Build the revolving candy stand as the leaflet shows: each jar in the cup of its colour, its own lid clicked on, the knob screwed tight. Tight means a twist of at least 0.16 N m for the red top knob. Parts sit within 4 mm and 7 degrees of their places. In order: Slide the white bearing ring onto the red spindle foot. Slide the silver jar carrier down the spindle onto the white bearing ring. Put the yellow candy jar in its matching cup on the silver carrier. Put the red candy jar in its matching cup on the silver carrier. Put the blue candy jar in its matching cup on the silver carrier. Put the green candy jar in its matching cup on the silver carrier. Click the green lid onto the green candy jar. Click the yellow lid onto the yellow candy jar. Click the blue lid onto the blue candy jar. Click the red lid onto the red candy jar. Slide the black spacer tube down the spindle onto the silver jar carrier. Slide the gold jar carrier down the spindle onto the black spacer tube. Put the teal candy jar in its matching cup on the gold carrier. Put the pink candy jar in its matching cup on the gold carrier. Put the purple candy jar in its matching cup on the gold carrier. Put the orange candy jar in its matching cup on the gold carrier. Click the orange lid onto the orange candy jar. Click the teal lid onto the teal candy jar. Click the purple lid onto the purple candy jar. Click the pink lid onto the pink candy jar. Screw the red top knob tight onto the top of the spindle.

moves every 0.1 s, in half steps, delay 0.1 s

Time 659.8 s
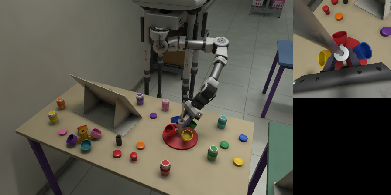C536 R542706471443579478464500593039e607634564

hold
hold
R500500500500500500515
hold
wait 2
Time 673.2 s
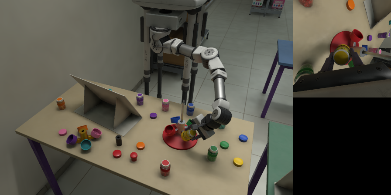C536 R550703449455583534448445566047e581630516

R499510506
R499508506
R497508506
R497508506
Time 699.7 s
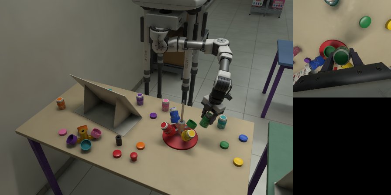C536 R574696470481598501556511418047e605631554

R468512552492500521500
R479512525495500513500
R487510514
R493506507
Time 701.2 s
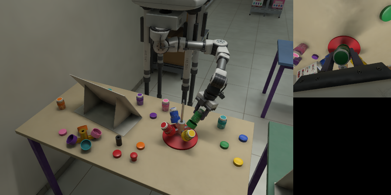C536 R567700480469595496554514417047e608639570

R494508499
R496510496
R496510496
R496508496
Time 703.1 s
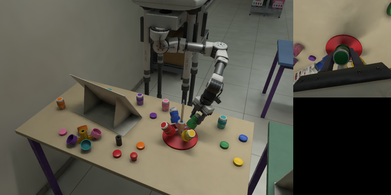C536 R563707479469595497554514417047e607642567

hold
hold
R506488503
R519470508
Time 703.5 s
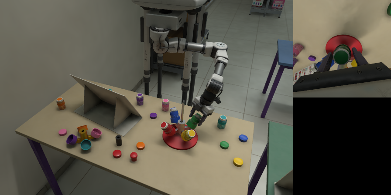C536 R563707479469595497554514417062e607642567

R531454510
R538446514
R547448503502500496506
R563458485507500487500
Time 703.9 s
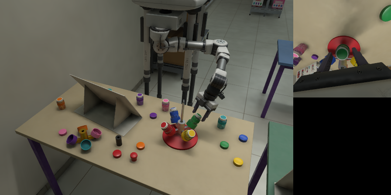C536 R569697481469595496554514417062e608636571

R580474457509500477500
R591494433512498468500
R591524417514498464500
R582556412515498460500
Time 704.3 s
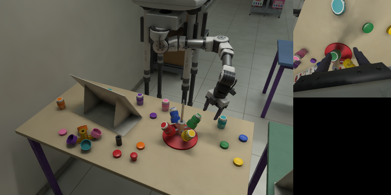C536 R585693471486599503556511418068e605629556

R569584419515500458500
R559598433513500460500
R545590454510500467500
R527568477507498475500
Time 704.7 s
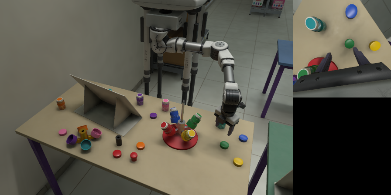C536 R599710456512598513559504419068e596633535

R511544491502500484500
R504528496
R500516498500500498500
hold
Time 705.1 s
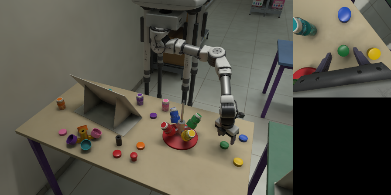C536 R601718454521597515559500419068e594636531

R500502500
hold
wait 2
R500522498
R502540496
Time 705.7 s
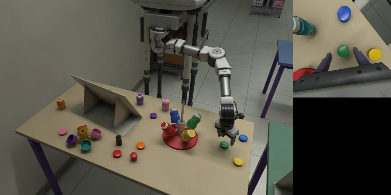C536 R601719453521597515559500420068e594636531

R500548498
R500538498
R500526500
R500516500
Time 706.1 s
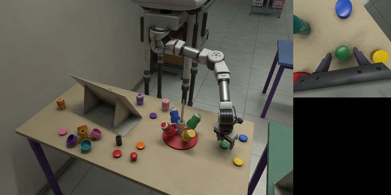C536 R601727453521597516560500420068e592641529

R500508500
hold
hold
hold
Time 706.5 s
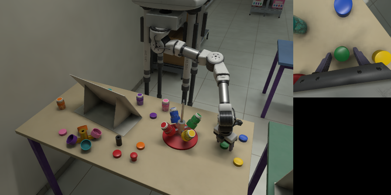C536 R601729453521597515559500420068e592642529

hold
R500500500500500500460
R500500500500500500460
R500500500500500500460
hold
R500500500500500500460
R500500500500500500460
R500500500500500500490
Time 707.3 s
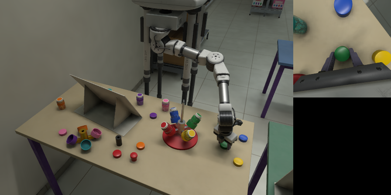C536 R601729453521597515559500420045e592642529

R500500500500500500490
R500490502500500500490
R500472502
R495448511499498506500
R481432526494494517500e532474551
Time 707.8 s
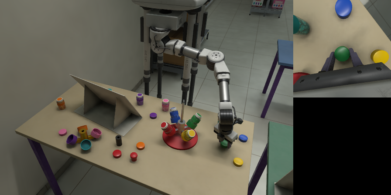C536 R601724454520597515560500420044e594639531

R469416544491488527500
R459404559488484538500
R447400565489484544500
R435410566489484546500
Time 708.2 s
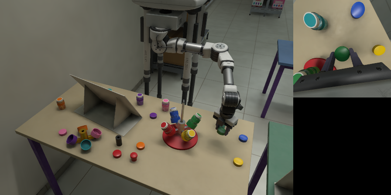C536 R595708463500600509565507425044e601634543

R421430568491484545500
R408452573493484543500
R415472564494486537500
R434488542497490529500
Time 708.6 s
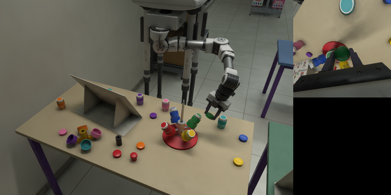C536 R579695477471596501569522431044e607634563

R458500523498494518500
R475504511
R487502508
hold
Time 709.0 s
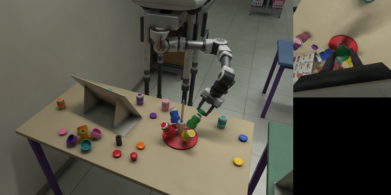C536 R571694482461592499569528433044e608638572

hold
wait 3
R498502500
R496506498
R496510496
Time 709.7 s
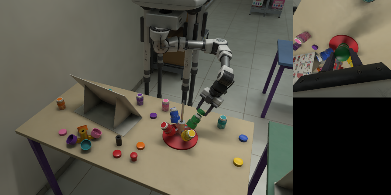C536 R570694482461592499569528433044e608638572

R496510496
R494510497
R492510499
R494512499
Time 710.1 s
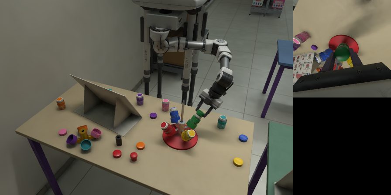C536 R569696481461592499569528433044e608639571

R494510497
R494510497
R492510497
R494510497
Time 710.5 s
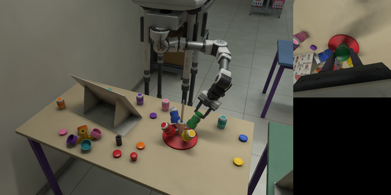C536 R568698481461592499569528433044e608640570

R494510497
hold
hold
hold
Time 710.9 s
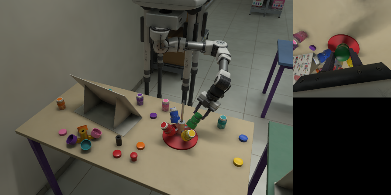C536 R567699481461592499569528433044e608641570

R500500500
hold
hold
hold
R500500500
hold
hold
hold
R500500500500500500515
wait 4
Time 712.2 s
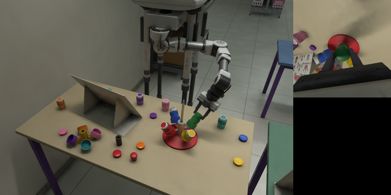C536 R567699481461592499569528433048e608641570

hold
R502496502
R510486503
R521474504
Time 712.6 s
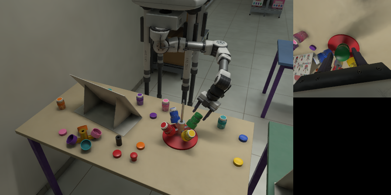C536 R568699481461592499569528433059e608641570

R528470499502496498500
R534476484504488496500
R551486456505476489500
R569494432504466485508
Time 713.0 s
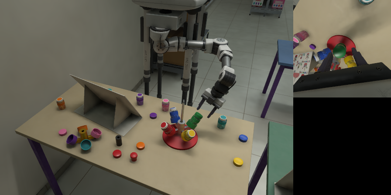C536 R574694479463593498573528438059e608637570

R579498416504458481500
R578506410504452481500
R574516407502448480500
R564528408500448482500
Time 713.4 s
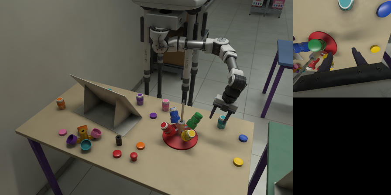C536 R591694460478597491593518468067e605632555

R554542411496448482500
R546554412494448483500
R544564412492448483500
R544564412490448485500
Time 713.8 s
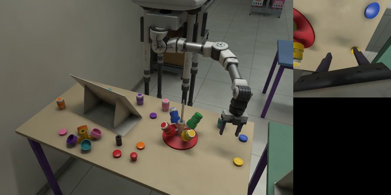C536 R600702444492598484600508498067e601633544

R547566416490450487500
R544560424488456487500
R530548446491468491500
R516532468493478493500
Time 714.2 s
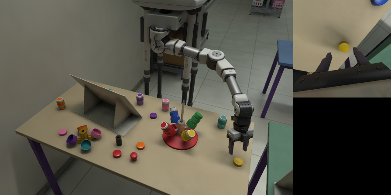C536 R608715428506597478595501530067e593639530

R510522485
R505514491
R504508496
hold
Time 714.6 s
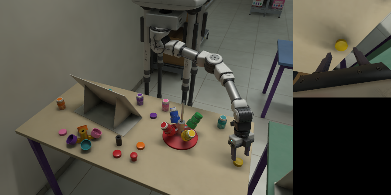C536 R610719424510597476593500536067e589643525

hold
hold
hold
R502522500
R502540498
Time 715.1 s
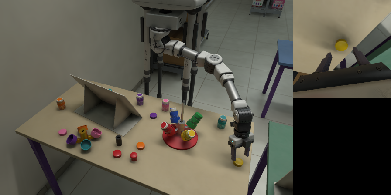C536 R610720424510597476593500536067e589643525

R500548500
R500536500
R500524502
R500514500
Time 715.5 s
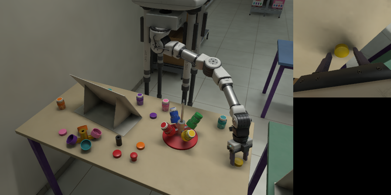C536 R610728424510597476593500536067e587648524

R500508500
hold
hold
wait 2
R500500500500500500460
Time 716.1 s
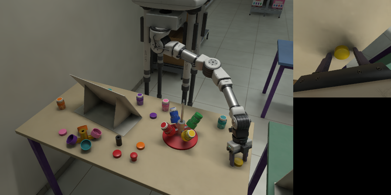C536 R610729424510597476593500536067e587648524

R500500500500500500460
R500500500500500500460
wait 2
R500500500500500500460
R500500500500500500490
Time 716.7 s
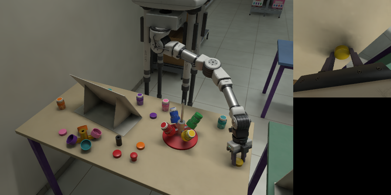C536 R610729424510597476593500536045e587648524

R500500500500500500490
R500490500500500500490
R500472498
R486454500502500502500
R462440504506502503500
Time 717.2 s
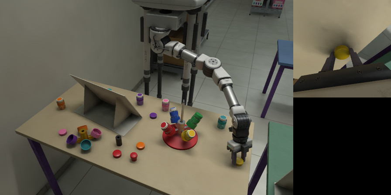C536 R610726424510597476593500536045e588646524

R433434510515508506500
R407432513525512511500
R387436519532516516500
R382442528536516518500
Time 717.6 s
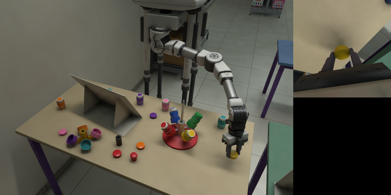C536 R598714426505599485595500532045e588639523

R382442538539518520500
R383442546539518522500
R383444548535518522500
R385452546533516520500
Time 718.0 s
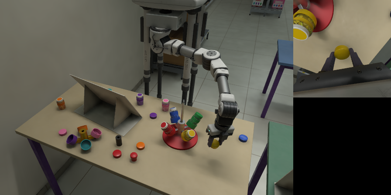C536 R575702433492599510598505521045e582633517

R404464539526512517500
R435482530519508512500
R464494520511506509500
R477500513
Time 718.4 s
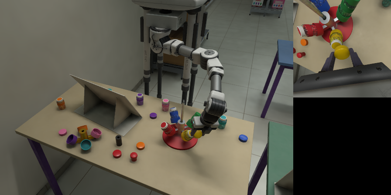C536 R556695442483594529598513514045e579631514

R487500508502500502500
hold
hold
hold
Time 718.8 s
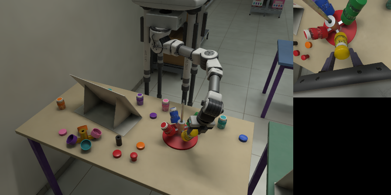C536 R553695443482593531598515514045e579632514

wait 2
R500502502
R498506504
R496510504
R496510504
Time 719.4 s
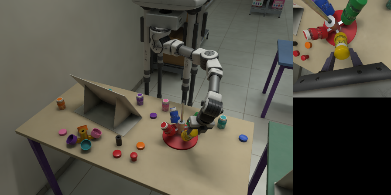C536 R553696444482593531598515514045e579632514

R496510504
R498510504
R499510506
R497510506
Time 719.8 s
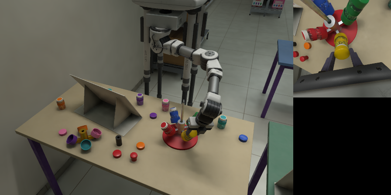C536 R552698445482593531598514514045e580633515

R495508507
R497508506
R497510508
R497510508
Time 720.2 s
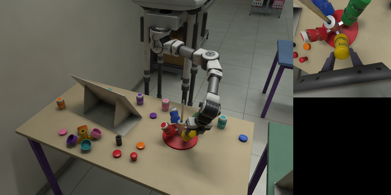C536 R552700446482593531598514514045e581634516

R498508504
hold
hold
R500500500500500500500
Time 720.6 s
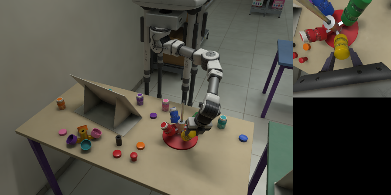C536 R552700447482593531598515514045e581634516

hold
hold
hold
R500500500500500500515
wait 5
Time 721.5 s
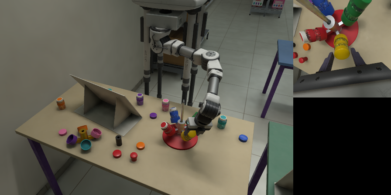C536 R552700447482593531598515514060e582634516

hold
R501492494
R504478483502502498500
R518468478500506498500
R534466478498510498508
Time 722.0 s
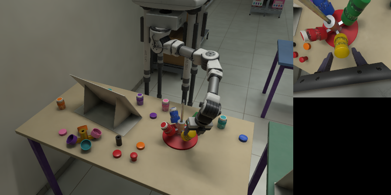C536 R552698445482593531598514513060e580633515

R565470488498518496500
R597476499495530493500
R622486512495540491500
R633494519497544490500
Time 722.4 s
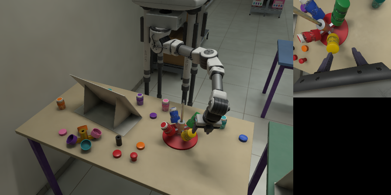C536 R564692442489594531599512500067e579629514

R630506529499548488500
R625518540501550488500
R617534551503552488500
R609548556505552487500
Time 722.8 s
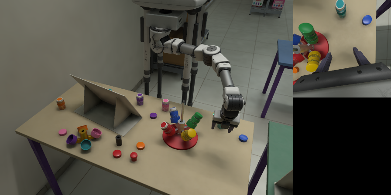C536 R594693449508595531593504464068e587627522

R605558556507550487500
R605564552509548489500
R604566548511544489500
R600570543511540489500
